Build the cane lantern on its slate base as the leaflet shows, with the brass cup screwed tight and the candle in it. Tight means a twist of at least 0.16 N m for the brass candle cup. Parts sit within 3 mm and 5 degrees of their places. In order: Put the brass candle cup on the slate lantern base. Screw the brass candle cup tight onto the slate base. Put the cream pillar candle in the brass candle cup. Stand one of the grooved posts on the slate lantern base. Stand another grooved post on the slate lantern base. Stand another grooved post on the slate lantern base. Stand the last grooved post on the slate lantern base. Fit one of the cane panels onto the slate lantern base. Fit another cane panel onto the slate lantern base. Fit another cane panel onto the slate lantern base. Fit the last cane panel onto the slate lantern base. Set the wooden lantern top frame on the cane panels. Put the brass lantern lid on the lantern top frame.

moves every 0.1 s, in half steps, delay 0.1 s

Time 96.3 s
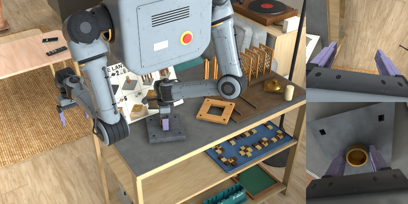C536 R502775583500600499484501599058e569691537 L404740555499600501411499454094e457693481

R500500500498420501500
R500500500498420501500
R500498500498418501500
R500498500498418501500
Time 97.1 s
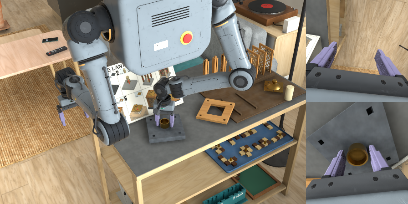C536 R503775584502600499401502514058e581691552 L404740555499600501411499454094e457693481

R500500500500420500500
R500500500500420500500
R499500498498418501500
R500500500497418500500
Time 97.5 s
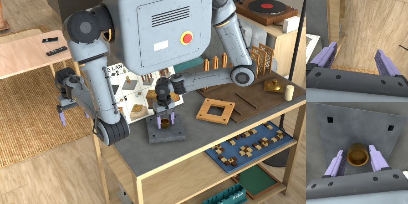C536 R503775584502600500416501445058e584691561 L404740555499600501411499454094e457693481

R501500502499420498500
R498500501500420500500
R500500500500418500500
R500500500498418501500
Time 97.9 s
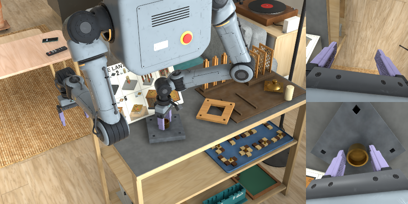C536 R503775584502600501458502409058e584691568 L404740555499600501411499454094e457693481

R500500500498420501500
R499500498500420500500e490496556
R500502500499418498500
R500500500499418498500
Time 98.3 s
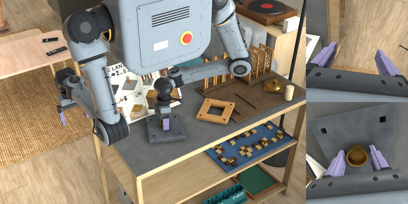C536 R502775584501600502520501402058e583690579 L404740555499600501411499454094e457693481

R502500499498420501500
R502500499498430501500
R501500502500460500500
hold
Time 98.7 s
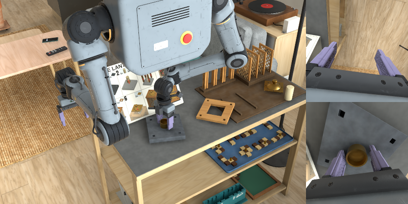C536 R502775584500600502572501431058e581688591 L404740555499600501411499454094e457693481

hold
hold
hold
R499500498500500500497
hold
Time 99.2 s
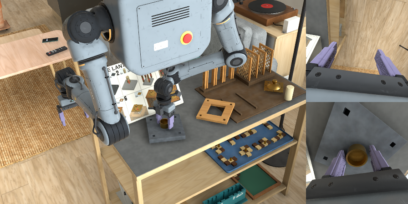C536 R502775584500600502575501434058e580688592 L404740555499600501411499454094e457693481

hold
hold
R500500500500500500497
hold
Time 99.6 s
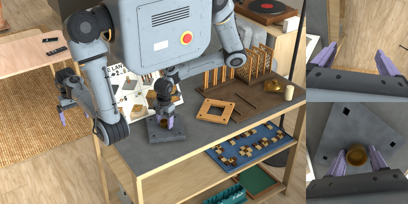C536 R502775584500600502576501435055e580688592 L404740555499600501411499454094e457693481

R500500500500500500497
hold
R500500500500500500497
hold
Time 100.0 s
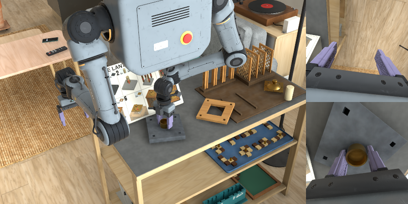C536 R502775584500600502576501435049e580688592 L404740555499600501411499454094e457693481

R500500500500500500497
hold
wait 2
R502500499500532500500
R500500497500562500500
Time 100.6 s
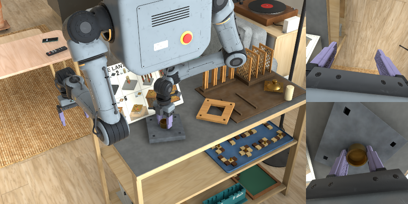C536 R502775584500600502576501435046e580688592 L404740555499600501411499454094e457693481

R500500497500572500500
R500500500500572500500
R500500500500572500500
R500500500500574500500
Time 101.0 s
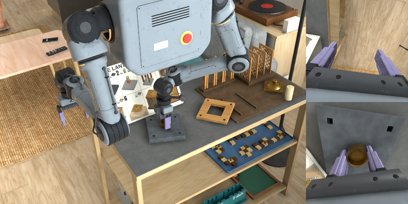C536 R502775584501600502534501406046e582690582 L404740555499600501411499454094e457693481

R500500500500574500500
R500500500500574500500
R500500500500572500500
R500500500500572500500
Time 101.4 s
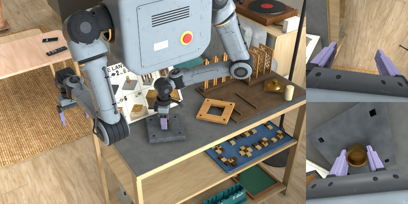C536 R503775584502600501478501402046e584691571 L404740555499600501411499454094e457693481

R500500500500572500500
R500500500500572500500
R500500500500572500500
R500500500500572500500
